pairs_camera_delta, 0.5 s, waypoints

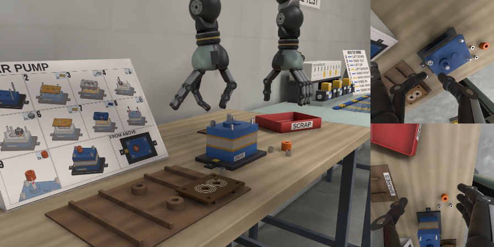R 309 -79 1032, 0 98 21, 74 14 -65, 103, tips 0 -61 145, 23 59 147, 0 59 147, -23 59 147. L 74 -51 846, 12 97 22, 98 -15 14, 22, tips 0 21 144, 23 -103 129, 0 -19 146, -23 -103 129. Base. Camera 287, -1 -98 -21

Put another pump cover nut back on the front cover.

R: position x=+0 y=+0 z=+0 rotation rx=+0.1 ry=+0.0 rz=-0.1 grip=+1 thumb thumb_x=+0 thumb_y=+0 thumb_z=+0 index index_x=+0 index_y=+0 index_z=+0 middle middle_x=+0 middle_y=+0 middle_z=+0 ring ring_x=+0 ring_y=+0 ring_z=+0 | L: position x=+6 y=+8 z=-34 rotation rx=-5.0 ry=-46.7 rz=-8.1 grip=+1 thumb thumb_x=+0 thumb_y=+1 thumb_z=+0 index index_x=+0 index_y=+0 index_z=+0 middle middle_x=+0 middle_y=-1 middle_z=+0 ring ring_x=+0 ring_y=+0 ring_z=+0 | base forward=+0 left=+0 turn_left=+0.0
